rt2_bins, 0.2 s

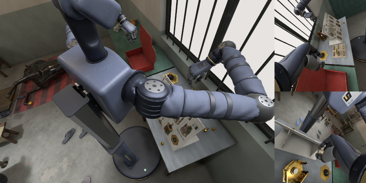R 421 -237 1128, -2 7 -100, -79 61 6, 7, tips 15 31 125, 16 62 125, 6 43 74, -10 40 66, -21 39 60. L 470 295 1188, 0 -7 -100, -1 100 -7, 7, tips 16 -31 125, 16 -62 126, 7 -44 74, -10 -40 66, -21 -39 60. Base. Camera -105 -386 1733, 37 48 -79, 67 -73 -14

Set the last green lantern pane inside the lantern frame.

0 128 128 128 128 128 128 236 128 128 128 128 128 128 128 128 128 128 128 128 128 128 128 128 128 128 128 128 128 238 128 128 128 128 128 128 128 128 128 128 128 128 128 128 128 128 128 128
